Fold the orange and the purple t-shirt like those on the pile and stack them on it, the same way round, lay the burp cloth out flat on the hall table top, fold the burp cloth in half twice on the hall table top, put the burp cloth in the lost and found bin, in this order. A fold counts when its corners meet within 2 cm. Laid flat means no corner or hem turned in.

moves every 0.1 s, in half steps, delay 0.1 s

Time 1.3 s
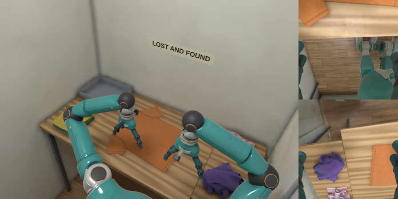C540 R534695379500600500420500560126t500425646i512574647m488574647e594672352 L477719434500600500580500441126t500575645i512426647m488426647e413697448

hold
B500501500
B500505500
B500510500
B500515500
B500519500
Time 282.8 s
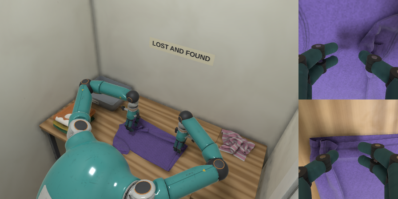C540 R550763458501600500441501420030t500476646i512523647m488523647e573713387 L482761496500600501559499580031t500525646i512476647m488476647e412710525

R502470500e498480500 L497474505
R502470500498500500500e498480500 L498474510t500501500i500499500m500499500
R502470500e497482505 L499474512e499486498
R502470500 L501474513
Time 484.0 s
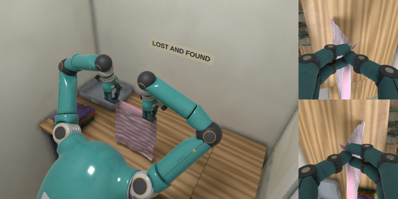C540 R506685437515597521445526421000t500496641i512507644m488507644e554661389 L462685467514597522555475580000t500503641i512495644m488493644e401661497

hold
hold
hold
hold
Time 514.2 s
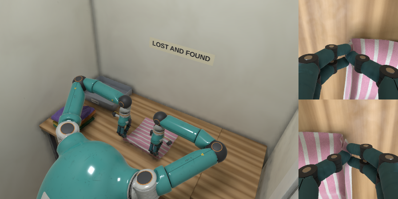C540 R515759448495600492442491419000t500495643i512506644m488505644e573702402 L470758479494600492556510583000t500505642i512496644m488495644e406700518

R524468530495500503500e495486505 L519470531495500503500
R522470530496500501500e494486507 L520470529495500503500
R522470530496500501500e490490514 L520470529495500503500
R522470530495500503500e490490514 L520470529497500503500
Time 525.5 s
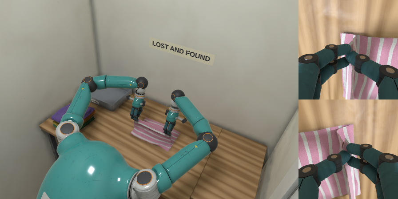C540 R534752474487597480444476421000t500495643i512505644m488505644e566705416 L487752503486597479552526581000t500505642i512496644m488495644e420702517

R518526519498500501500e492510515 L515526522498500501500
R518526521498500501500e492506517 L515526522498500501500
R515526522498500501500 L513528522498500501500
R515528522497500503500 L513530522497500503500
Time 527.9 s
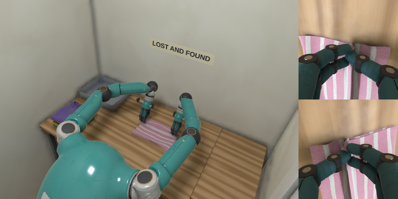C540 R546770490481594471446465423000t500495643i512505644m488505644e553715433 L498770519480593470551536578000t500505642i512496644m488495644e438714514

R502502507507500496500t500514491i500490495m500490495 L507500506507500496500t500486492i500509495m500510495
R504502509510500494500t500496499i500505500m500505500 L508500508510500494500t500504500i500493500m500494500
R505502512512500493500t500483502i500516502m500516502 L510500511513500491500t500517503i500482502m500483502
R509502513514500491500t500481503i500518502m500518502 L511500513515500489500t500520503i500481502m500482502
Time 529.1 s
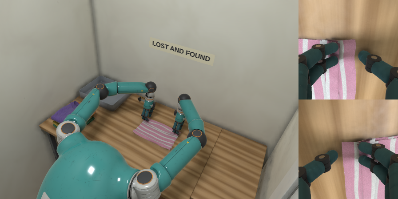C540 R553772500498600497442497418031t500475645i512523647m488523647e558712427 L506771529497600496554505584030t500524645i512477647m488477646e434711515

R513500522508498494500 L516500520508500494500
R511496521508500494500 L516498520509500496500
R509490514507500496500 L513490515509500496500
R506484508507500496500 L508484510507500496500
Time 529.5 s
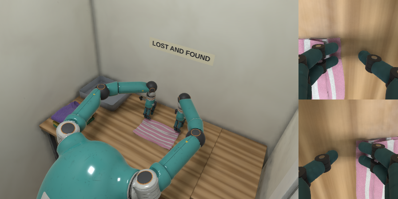C540 R555771504502600501443503418031t500475645i512523647m488523647e557712428 L509771533500600502555498584030t500524645i512477647m488477646e435711514

R501478502 L501480502
R499476498502500499500 L499476498502500499500
R498476493 L497476495
R498476493 L497476495500498498500
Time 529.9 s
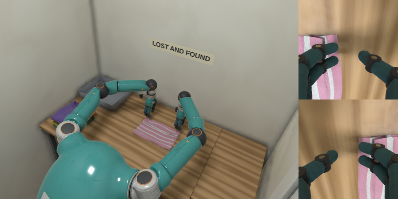C540 R556766504504600505443506418031t500475645i512523647m488523647e558710427 L509766533503600505554495584030t500524645i512477647m488477646e434708514

R496476493502500499500 L496474493
R496476493 L494476492502500500500
R494476492500500500500 L492478490
R492480492 L492480490500500500500
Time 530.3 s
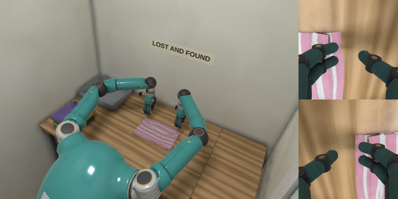C540 R555760502505600506443508418031t500475645i512523647m488523647e559707425 L508760531503600506554493584030t500524645i512477647m488477646e432706515

R490480489 L491480487
R489480487 L489480485e487484501
R487482485 L488480483e485482501
R486484482e507484487 L487484485e487484501
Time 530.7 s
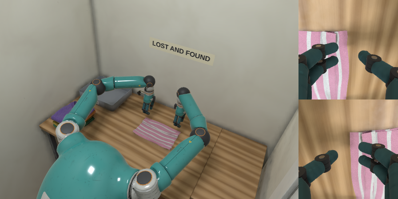C540 R552756500505600506443507418031t500475645i512523647m488523647e561705423 L506756528503600506554493584030t500524645i512477647m488477646e429702515

R487488485 L489488487
R490488489 L491486487
R492492490 L494492490
R496494493 L498494493
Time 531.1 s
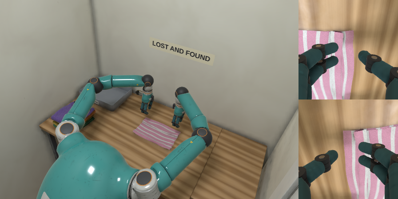C540 R550754497505600506443507418031t500475645i512523647m488523647e562702421 L504753526503600506554493584030t500524645i512477647m488477646e427700515

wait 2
R500500500
hold
L498500500
R498498493 L495500495
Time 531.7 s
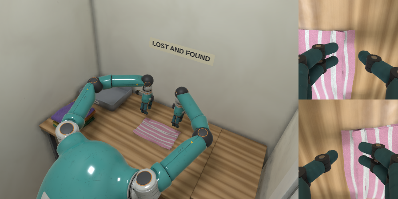C540 R550753496505600505443507418031t500475645i512523647m488523647e562702421 L503753525503600506554494584030t500524645i512477647m488477646e426700515

R493498486 L491500487498500500500
R487500476498498501500 L489502479498500501500
R483504469497498503500 L484502472498502501500
R482506463497498503500 L480502462498502501500
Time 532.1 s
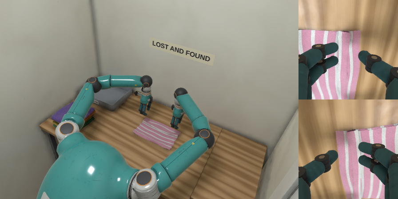C540 R547753492504600505444506418031t500475645i512523647m488523647e564702417 L501753521503600504555495584030t500524645i512477647m488477646e424700516

R478506456495498503500 L475502457495500503500
R478506456495498503500 L475506457495500503500
R478508456495496503500e514496475 L477508459495502503500
R479512458495496503500e511494478 L479510460495502503500
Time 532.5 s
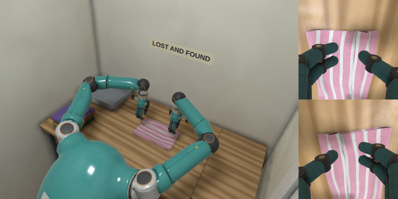C540 R542755482502600502445503416031t500475645i512523647m488523647e568702412 L495754512501600502555498583030t500524645i512477647m488477646e420700517

R477514459495498503500 L477514459
R478522464 L478524464498500501500
R481528467 L481532469
R484530472 L485532476
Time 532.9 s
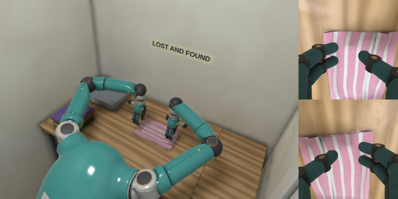C540 R537760474501600500446500416031t500476645i512523647m488523647e571703407 L490759503500600500555500583030t500524645i512477647m488477646e417702518

R487530476 L488528481
R489524485 L491524486
R492518490 L494518490
L497510495
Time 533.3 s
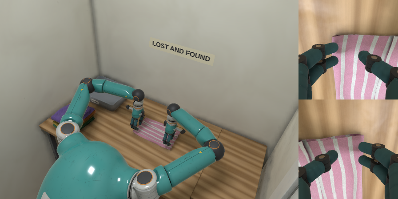C540 R535764470501600500446500416031t500476645i512523647m488523647e572705406 L489764500500600500555500583030t500524645i512477647m488477646e416703518

hold
hold
hold
R500504500t500502499i500498499m500498499 L499502498t500498500i500502500m500501500
R499508498t500511497i500491498m500491498 L499506498t500490497i500508498m500507498
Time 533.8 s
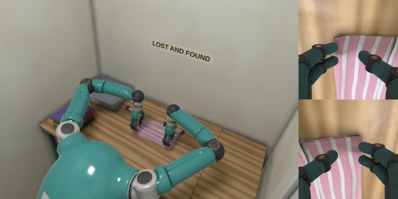C540 R535765470501600500446500416030t500476645i512523646m488523647e572706405 L488765500500600500555500583030t500524645i512477647m488477646e415704519

R499512496t500502500i500498500m500498500 L500510500t500497500i500502500m500502500
R501514496t500511497i500491498m500491498 L500514500t500490497i500509498m500508498
R500518498t500497502i500502501m500501501 L499516498t500503502i500498501m500499501
R500520498i500502501m500502501 L499518496i500498501e500500500
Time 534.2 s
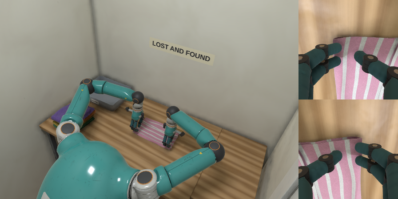C540 R535769469501600500446500416015t500484643i512516645m488516645e573707405 L488768499500600500555500583015t500516644i512484646m488483645e415705519

R501518496 L499518498t500505502
R501514496 L498514500
R500510498 L500512500
R500508500 L500510500
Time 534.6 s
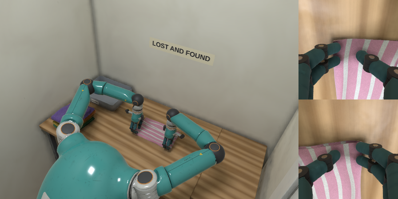C540 R535772468501600500446500416023t500479646i512520646m488520647e573709405 L488771499500600500555500583023t500521646i512481647m488480646e415706519

hold
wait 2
R500502498 L500502500
R500504500 L500504500
R500506500 L500506500
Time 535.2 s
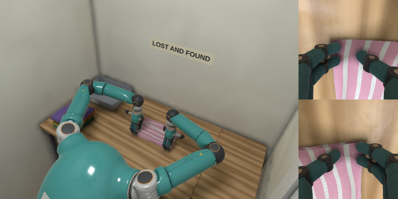C540 R535773468501600500446500416024t500479646i512520647m488520647e573710405 L488772499500600500555500583023t500521646i512481647m488480646e416707519

R500508500 L500506500
R500508500 L500508500
R500508500
Lt500501500i500499500
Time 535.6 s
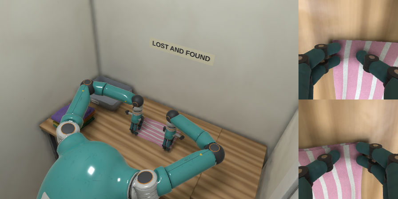C540 R535774468501600500446500416024t500479646i512519646m488520647e573710405 L488773499500600500555500583023t500521646i512481646m488480646e416707519

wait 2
Ri500501501
hold
Rm500501500
hold
Rt500503499i500499500m500498500 Lt500497499i500501500m500502500
R500506500t500508498i500495499m500494499 Lt500491497i500506498m500507498
Rt500513495i500491497m500491497 Lt500485494i500511496m500511496
Rt500512496i500491497m500491497 Lt500486495i500511497m500511497
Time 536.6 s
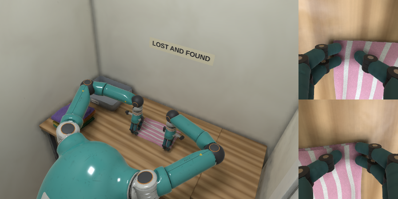C540 R535774468500600500446500416013t500485644i512516645m488515645e573710405 L488773499500600500555501583010t500513642i512485644m488486645e416707519

Rt500511496i500491497m500491497 Lt500487495i500511497m500511497
R500504500t500505499i500495499 L500504500t500493497m500507498
R500506500t500501501m500497500 Lt500498500i500503500m500504499
Rt500498502i500499501m500499501 L500506502t500501502i500501501m500501501
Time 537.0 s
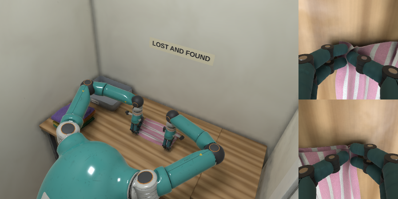C540 R535774468501600500446500416001t500493641i512511644m488510644e573710405 L488774499500600500555500583000t500506640i512491643m488491643e416707519

Rt500497502i500500501m500500501 Lt500503502i500499501m500499501
Rt500496502i500501501m500501501 Lt500503503i500498502m500499502
R502508500 Lt500503502i500497502m500498502
Rt500496502i500503502m500503502 Lt500504502i500496502m500497502
R502506500t500497502 Lt500506503i500495503m500496503
Rt500502500i500500501m500499500 Lt500506503m500495503
